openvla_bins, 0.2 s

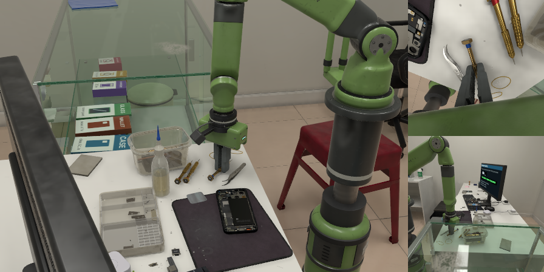R 44 88 1175, 0 87 49, -84 -27 48, 8. Camera 652, 0 -87 -49

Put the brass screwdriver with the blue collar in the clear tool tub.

128 118 122 128 128 128 0
